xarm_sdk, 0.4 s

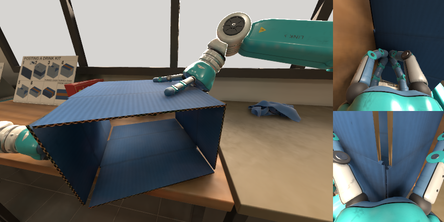R 458 -28 121, -15 60 -79, -54 -72 -44, 126, tips 0 -104 101, 104 0 100, 0 104 100, -104 0 100. L 402 200 41, 24 -94 -26, 73 0 68, 8, tips 0 11 123, 11 0 123, 0 -11 123, -11 0 123. Base. Head 0 24. Camera 169 0 235, 91 0 -41, 0 -100 0
right.set_servo_cartesian([458.3, -28.3, 121.1, -150.7, 25.4, -23.6])
right.set_gripper_position(850)
right.move_thumb(0.0, -103.6, 100.8)
right.move_index(103.9, 0.0, 100.4)
right.move_middle(0.0, 104.0, 100.3)
right.move_ring(-104.4, 0.0, 99.7)
left.set_servo_cartesian([401.7, 200.2, 41.2, 110.9, 43.0, 28.9])
left.set_gripper_position(54)
left.move_thumb(0.0, 10.9, 123.1)
left.move_index(10.7, 0.0, 122.9)
left.move_middle(0.0, -10.6, 123.0)
left.move_ring(-10.8, 0.0, 123.2)
base.move(0.0, 0.0, 0.0)
head.move(0.1, 24.1)

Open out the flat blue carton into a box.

right.set_servo_cartesian([459.7, -33.5, 127.4, -151.3, 25.3, -23.8])
right.move_thumb(0.0, -104.6, 98.8)
right.move_index(105.4, 0.0, 98.5)
right.move_middle(0.0, 105.6, 97.9)
right.move_ring(-106.0, 0.0, 98.2)
left.set_servo_cartesian([401.6, 200.4, 40.9, 110.9, 43.0, 28.9])
left.set_gripper_position(58)
left.move_thumb(0.0, 11.2, 123.6)
left.move_index(11.1, 0.0, 123.6)
left.move_middle(0.0, -10.3, 123.2)
left.move_ring(-11.0, 0.0, 123.1)
